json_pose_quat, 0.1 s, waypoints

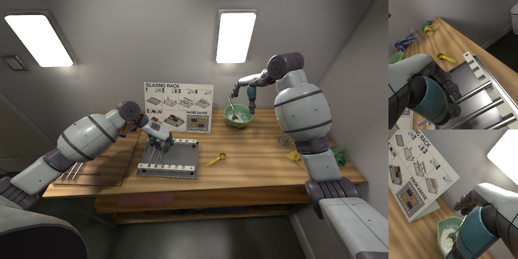R 741 -122 281, 0 0 -100, 82 57 0, 119, tips 21 -14 152, 30 130 154, 6 130 155. L 525 246 107, 0 0 -100, -11 99 0, 4, tips 22 -46 153, 34 -70 154, 9 -70 155. Base. Camera 110 13 726, 67 12 -73, 17 -99 0
{"right": {"position": [0.741, -0.122, 0.281], "rotation": [0.001, -0.462, -0.887, 0.000], "gripper": 0.119, "thumb": [0.021, -0.014, 0.152], "index": [0.030, 0.130, 0.154], "middle": [0.006, 0.130, 0.155]}, "left": {"position": [0.525, 0.246, 0.107], "rotation": [0.002, 0.055, -0.998, -0.002], "gripper": 0.004, "thumb": [0.022, -0.046, 0.153], "index": [0.034, -0.070, 0.154], "middle": [0.009, -0.070, 0.155]}, "base": [0.000, 0.000, 0.000]}

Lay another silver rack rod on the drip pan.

{"right": {"rotation": [0.000, -0.465, -0.885, -0.001], "thumb": [0.021, -0.013, 0.152]}, "left": {"position": [0.529, 0.236, 0.102], "rotation": [0.000, 0.056, -0.998, 0.000], "gripper": 0.000, "thumb": [0.024, -0.067, 0.145], "index": [0.032, -0.060, 0.151], "middle": [0.008, -0.060, 0.150]}, "base": [-0.001, -0.001, 0.000]}
